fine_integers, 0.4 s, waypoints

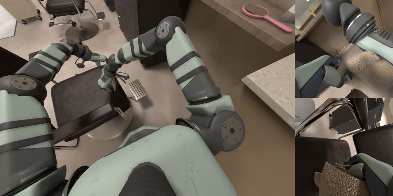R 517 65 99, 31 15 -94, -43 90 0, 3, tips 14 34 103, 19 50 106, 3 51 105, -11 45 102. L 612 23 151, -11 -3 -99, -10 99 -2, 9, tips 13 -29 104, 18 -51 106, 4 -50 105, -11 -47 103. Camera 110 -26 631, 39 -19 -90, -43 -90 0
51724,6479,9858,-6180,27327,1142,316,1382,3441,10322,1859,4971,10554,326,5063,10465,-1089,4541,10227,61160,2255,15116,1554,-30226,330,903,1309,-2904,10376,1838,-5136,10562,401,-4999,10459,-1076,-4733,10291

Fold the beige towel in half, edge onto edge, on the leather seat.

50549,2379,8799,-4907,27108,1024,0,1454,4733,9808,1747,3921,10159,354,4701,10321,-1078,4538,10167,60232,-2187,13267,1499,-30364,-1065,47,1473,-4913,9565,1703,-3840,10093,412,-4540,10273,-1037,-4611,10215
